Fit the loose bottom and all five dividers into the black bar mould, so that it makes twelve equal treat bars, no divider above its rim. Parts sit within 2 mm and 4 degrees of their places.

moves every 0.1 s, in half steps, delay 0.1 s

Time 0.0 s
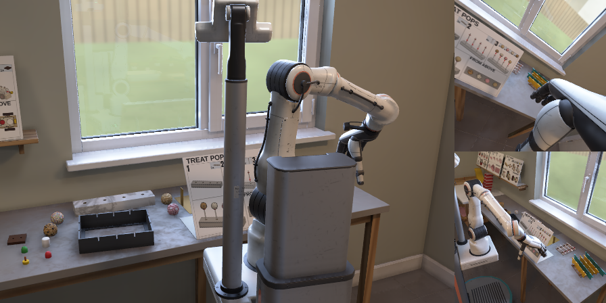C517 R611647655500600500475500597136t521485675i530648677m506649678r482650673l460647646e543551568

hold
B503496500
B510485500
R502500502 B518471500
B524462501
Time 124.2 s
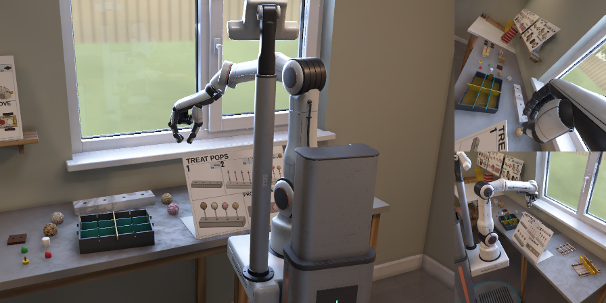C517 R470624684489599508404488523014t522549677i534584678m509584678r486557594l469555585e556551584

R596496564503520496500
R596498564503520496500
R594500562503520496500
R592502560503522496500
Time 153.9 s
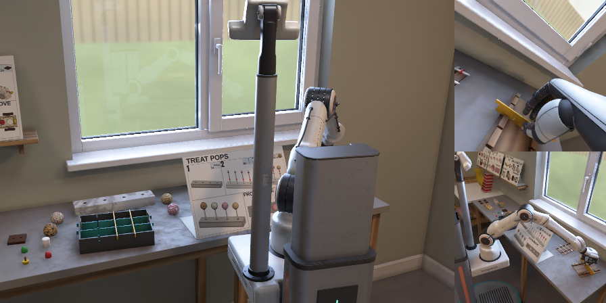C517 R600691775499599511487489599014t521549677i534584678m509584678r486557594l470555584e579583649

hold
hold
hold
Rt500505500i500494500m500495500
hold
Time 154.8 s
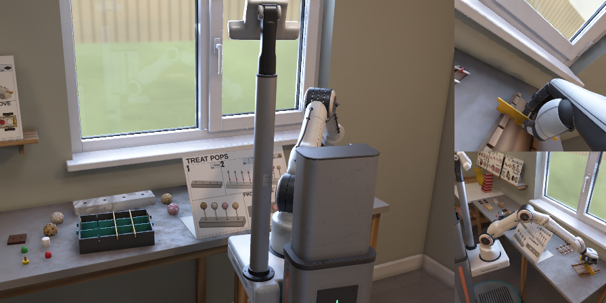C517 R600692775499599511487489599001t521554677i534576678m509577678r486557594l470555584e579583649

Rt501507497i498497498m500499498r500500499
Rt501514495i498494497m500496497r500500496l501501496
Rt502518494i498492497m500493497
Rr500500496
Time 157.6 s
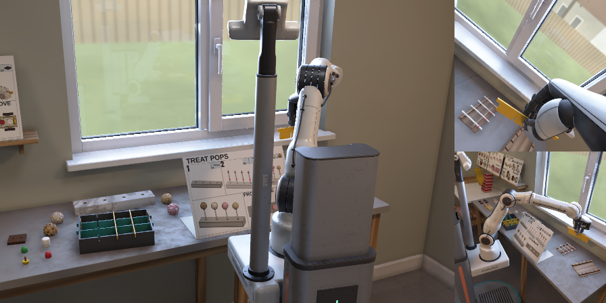C517 R569627749494599510446489583000t521556676i534575678m508576677r486561579l469559572e566559619

R416458439498478502500
R412464441498478502500
R416470439498478502500
R416476435496478501500
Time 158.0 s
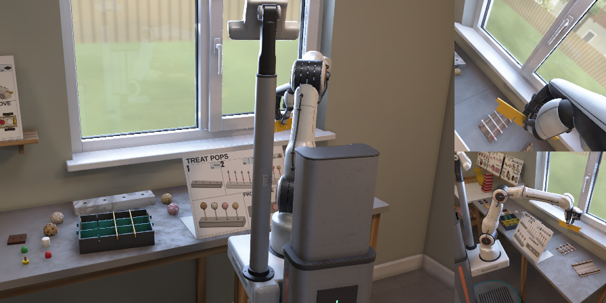C517 R551619736493599509433489573000t521556676i534575678m508576677r486561579l469559572e561554608

R416486437496478501500
R410494438498478502500
R408496436498478502500t501515495
R408496436498480502500
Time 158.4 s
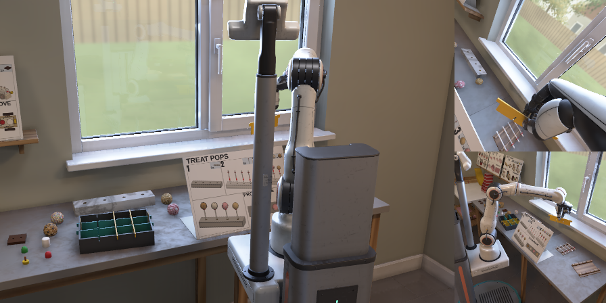C517 R532617723492599507422490562000t521556676i534575678m508576677r486561579l469559572e557552598

R408498440500480502500
R407500442500480502500
R404498438497480504500
R406498438497480504500
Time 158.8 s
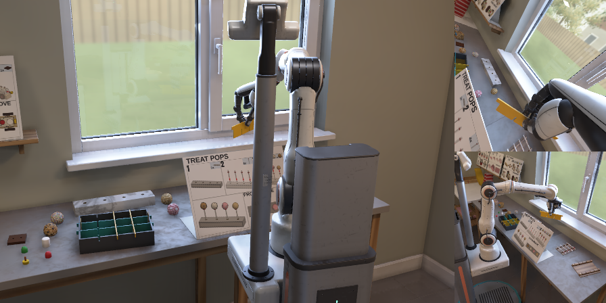C517 R511617710491599506414490550000t521556676i534575678m508576677r486561579l469559572e556551591

R406500440498482502500
R407502442498482502500
R411500445500480502500
R411498445499480504500
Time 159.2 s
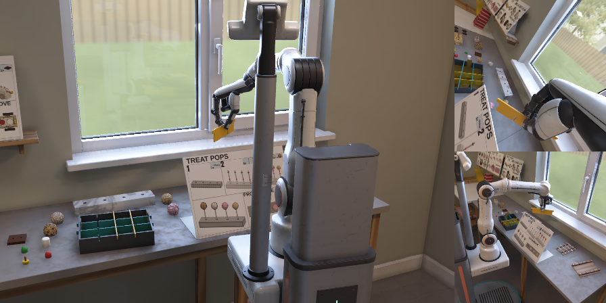C517 R493617699491600504409490539000t521556676i534575678m508576677r486561579l469559572e556551587

R410498440499482504500
R408498438500482502500
R409498442500482502500
R409502444497480504500
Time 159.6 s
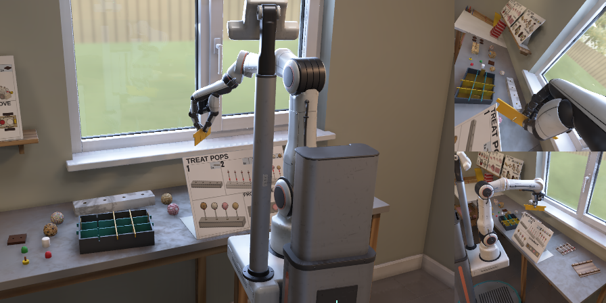C517 R470617684491600503404490525000t521556676i534575678m508576677r486561579l469559572e555551586

R413510445499480504500
R411516443499482504500
R409518442499482504500
R411520445500480502500
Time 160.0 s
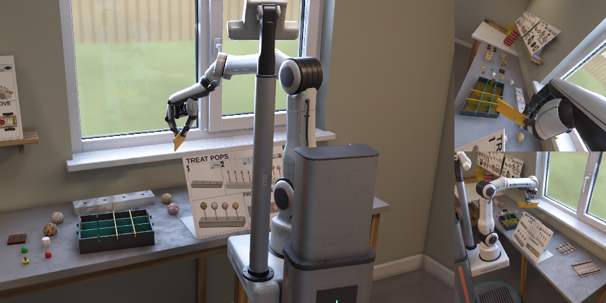C517 R451620672490600501401490511000t521556676i534575678m508576677r486561579l469559572e552551590

R413524443500480502500
R415528443499482504500
R415534443499484504500
R415540445499484504500
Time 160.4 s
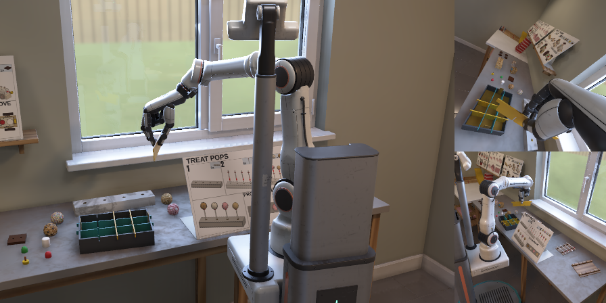C517 R434625661491600500400491498000t521556676i534575678m508576677r486561579l469559572e545552595

R411544445497482504500
R415546447499484504500
R416548450499486504500
R422550452499486504500
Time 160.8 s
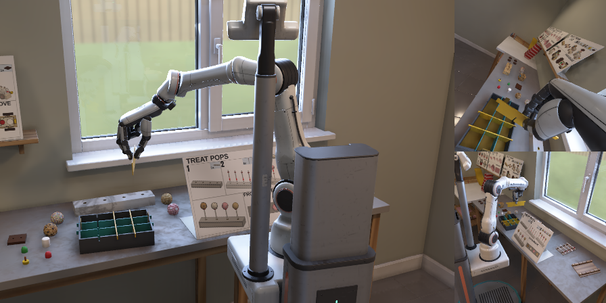C517 R412636648491600498402491484000t521556676i534575678m508576677r486561579l469559572e533556601

R431560458501486504500
R435572458503488505500
R441574461504490503500
R447582462502492502500
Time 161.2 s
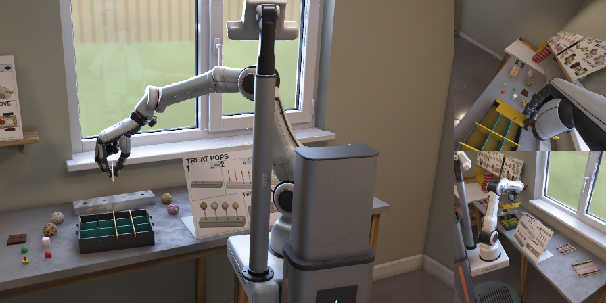C517 R399649640491600499403491476000t521556676i534575678m508576677r486561579l469559572e521561604

R457590465501494504500
R468588473
R480576487
R489564494
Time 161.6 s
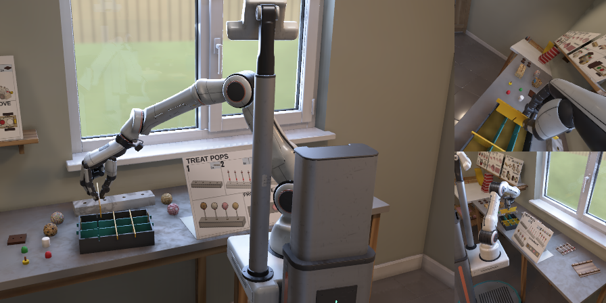C517 R389670633491600499404491472000t521557676i534575678m508576677r486561579l469559572e511566607

R496550497
R502532498
hold
hold
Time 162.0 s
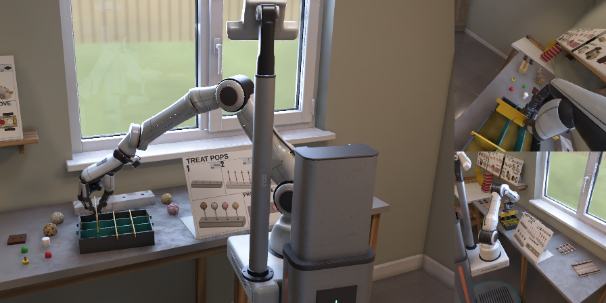C517 R389677632490599499404490472000t521557676i534575678m508576677r486561579l469559572e509568608

hold
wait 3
R504500501
hold
hold
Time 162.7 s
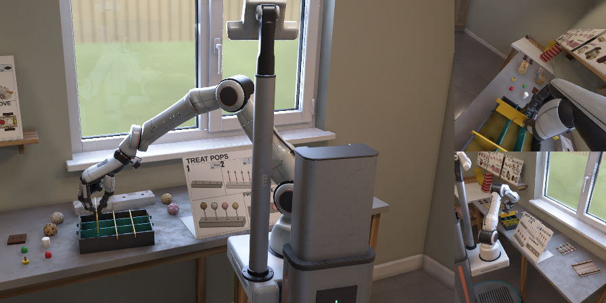C517 R389678633490599499404490472000t521557676i534575678m508576677r486561579l469559572e509568608

hold
R504498499
R509498495501502504500
R509498495
R507500497502500502500
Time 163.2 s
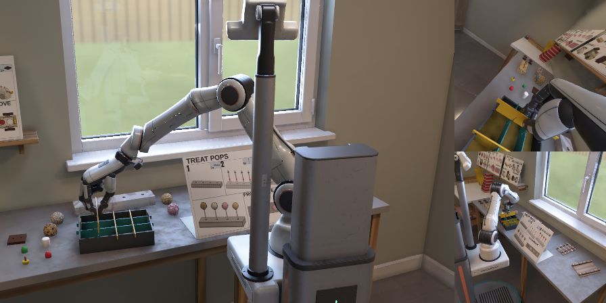C517 R390678632488599500404488473000t521557676i534575678m508576677r486561579l469559572e510567607

R502502500502500502500
R502506498
R502508498
R502508498
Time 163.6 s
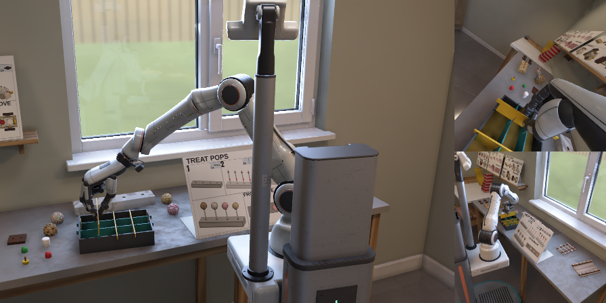C517 R390680632487599501405488473000t521557676i534575678m508576677r486561579l469559572e510567607

R502508498
R502508498
R502508500
R504510503
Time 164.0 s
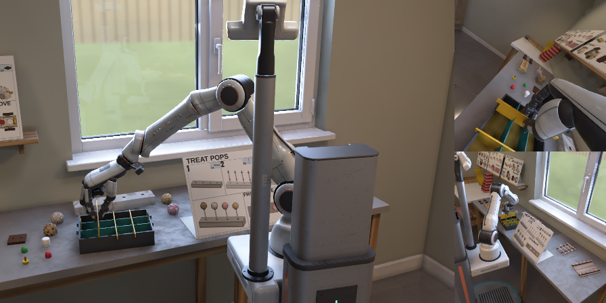C517 R390682632487599501405488473000t521557676i534575678m508576677r486561579l469559572e509568607

R504508503
R502506498
R502504498
hold
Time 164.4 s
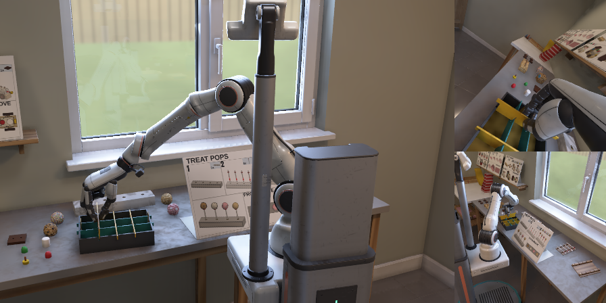C517 R390684632487599501404488473000t521557676i534575678m508576677r486561579l469559572e508569608

hold
hold
R500496498
hold
R500500498498500500500
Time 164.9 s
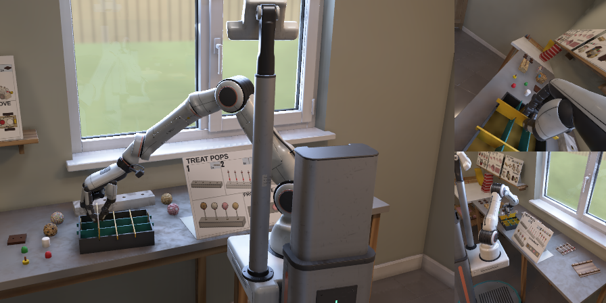C517 R390684632487599501405488473000t521557676i534575678m508576677r486561579l469559572e508569608

R500504498496500499500
R500506500496500497500
R502506500496500497500
R502506500496500499500
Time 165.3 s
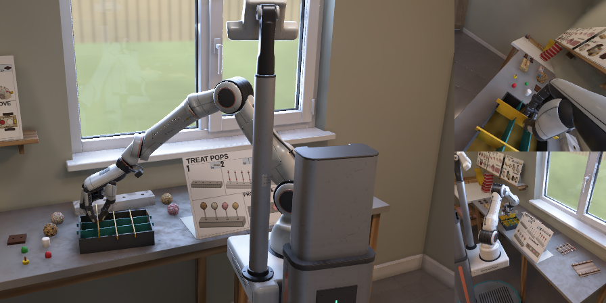C517 R389685632488599498404488473000t521557676i534575678m508576677r486561579l469559572e507570609

R502508500
R500510500498500500500
R502508500
R502508500
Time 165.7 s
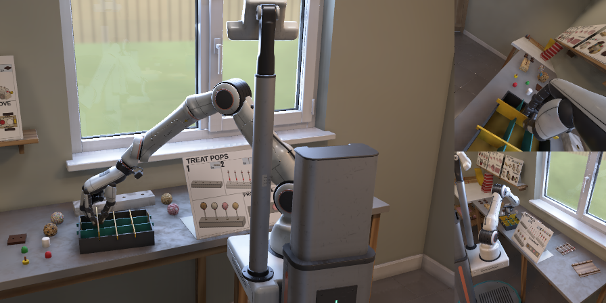C517 R389687633489599496404488473000t521557676i534575678m508576677r486561579l469559572e505571610

R502506500
R502506500
R502504500
R502502498
